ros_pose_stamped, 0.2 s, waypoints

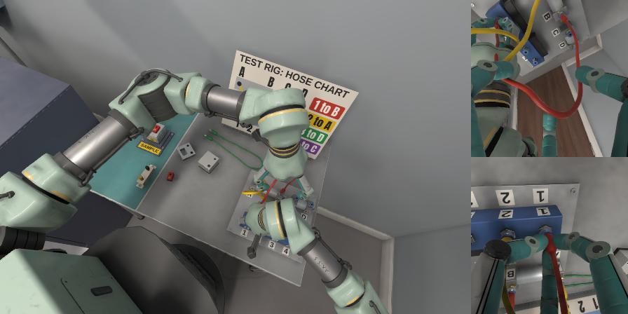R 424 -54 85, 6 23 -97, 18 96 24, 8, tips 0 -11 145, 10 7 146, -11 6 145. L 505 -66 274, 11 -32 -94, 95 32 0, 75, tips 0 41 144, 45 -26 143, -38 -22 144. Base. Camera 244 -63 765, 40 25 -88, 66 -75 9
right_pose: {position: {x: 0.4240, y: -0.0539, z: 0.0846}, orientation: {x: 0.092, y: 0.989, z: 0.117, w: 0.021}}
right_gripper: {position: 0.0077}
right_thumb: {thumb_x: 0.0000, thumb_y: -0.0107, thumb_z: 0.1448}
right_index: {index_x: 0.0098, index_y: 0.0073, index_z: 0.1459}
right_middle: {middle_x: -0.0111, middle_y: 0.0061, middle_z: 0.1454}
left_pose: {position: {x: 0.5052, y: -0.0663, z: 0.2738}, orientation: {x: 0.574, y: 0.800, z: -0.099, w: 0.141}}
left_gripper: {position: 0.0754}
left_thumb: {thumb_x: 0.0000, thumb_y: 0.0409, thumb_z: 0.1436}
left_index: {index_x: 0.0451, index_y: -0.0263, index_z: 0.1435}
left_middle: {middle_x: -0.0381, middle_y: -0.0218, middle_z: 0.1436}
base: {forward: 0.0000, left: 0.0000, turn_left: 0.000}

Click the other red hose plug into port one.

right_pose: {position: {x: 0.4232, y: -0.0537, z: 0.0730}, orientation: {x: 0.093, y: 0.989, z: 0.114, w: 0.017}}
right_gripper: {position: 0.0000}
right_thumb: {thumb_x: 0.0000, thumb_y: -0.0011, thumb_z: 0.1405}
right_index: {index_x: -0.0049, index_y: -0.0026, index_z: 0.1368}
right_middle: {middle_x: 0.0039, middle_y: -0.0021, middle_z: 0.1367}
left_pose: {position: {x: 0.5167, y: -0.0369, z: 0.3386}, orientation: {x: 0.573, y: 0.801, z: -0.099, w: 0.140}}
left_gripper: {position: 0.0671}
left_thumb: {thumb_x: 0.0000, thumb_y: 0.0417, thumb_z: 0.1435}
left_index: {index_x: 0.0356, index_y: -0.0205, index_z: 0.1433}
left_middle: {middle_x: -0.0363, middle_y: -0.0205, middle_z: 0.1432}
base: {forward: 0.0001, left: 0.0000, turn_left: 0.000}
